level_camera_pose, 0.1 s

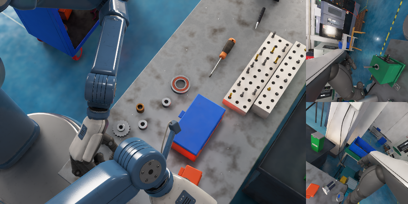R 64 947 116, 0 100 0, 81 0 -59, 136, tips 21 -15 175, 30 148 177, 6 149 178, -18 150 173, -40 147 146. L -191 1138 261, 38 81 -46, 77 0 64, 33, tips 22 -28 162, 22 -103 162, 9 -62 106, -14 -57 94, -30 -55 85. Camera 1370, -3 92 39, 100 3 0
R516737279500600500581500441136t500500500i500500500m500500500r500500500l500500500 L452784315538581454577500564033t500500500i500500500m500500500r500500500l500500500

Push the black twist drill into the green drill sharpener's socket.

L462779317537581455577500564037t499502503i499496505
